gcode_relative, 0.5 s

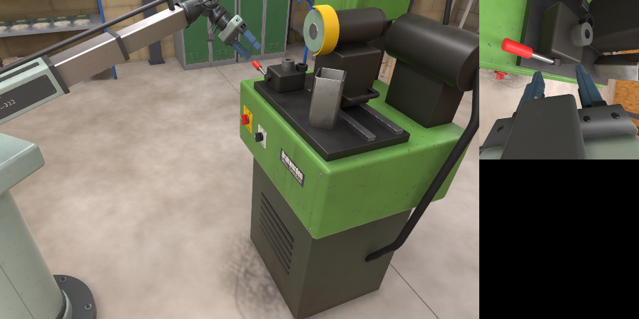R 649 769 1064, 74 8 -67, 66 -22 71, 52. Camera 1096 -383 1494, -32 74 -59, 92 40 1

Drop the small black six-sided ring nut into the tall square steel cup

G91 G1 X62.7 Y3.5 Z17.4 A24.1 B14.4 C-20.6 S51.6
